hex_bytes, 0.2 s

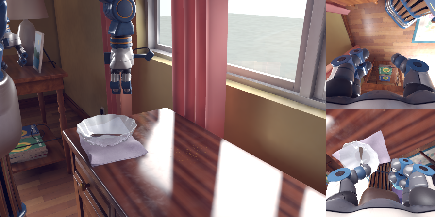R -114 259 863, 1 100 0, -2 0 -100, 33, tips 0 -29 108, 16 28 109, -15 27 109. L -595 259 1209, 12 99 6, -85 13 -51, 40, tips 0 32 116, 15 -31 118, -15 -30 118. Camera 483, 0 35 94, 100 0 0

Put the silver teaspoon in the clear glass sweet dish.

7F98067F8800800800B41800800800800800800800800800800800800800800800A68800800800800800800800800800
